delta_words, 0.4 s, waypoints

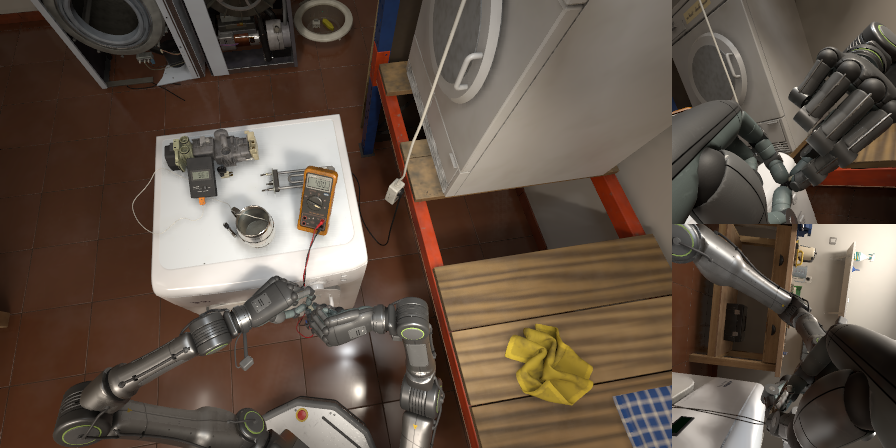R -49 917 144, -69 46 56, -69 -20 -69, 0, tips 19 47 147, 19 67 149, 8 54 75, -12 51 67, -26 49 60. L -62 930 162, 61 78 13, -57 55 -62, 0, tips 18 -44 129, 22 -65 130, 8 -53 75, -12 -51 67, -26 -50 61. Camera 965, 1 93 38, 100 -1 0

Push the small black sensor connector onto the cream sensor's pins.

R left 3 down 1 away 3 tipaway 0 open 1t503535483i508463479m500500500r500500500l500500500 L right 2 near 2 tipaway 0 open 1t507475483i505520486m500500500r500500500l500500500
